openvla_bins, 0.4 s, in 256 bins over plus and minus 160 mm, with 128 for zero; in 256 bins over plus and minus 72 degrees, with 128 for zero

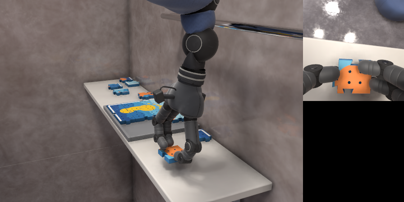R 47 122 720, -22 93 30, -43 -37 82, 35, tips 0 -32 160, 15 16 157, -15 36 162. Base. Camera 403, 0 -94 -33

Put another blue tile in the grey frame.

113 115 165 129 73 108 34 128 128 128 128 128 128 128 128 128 128 128 128
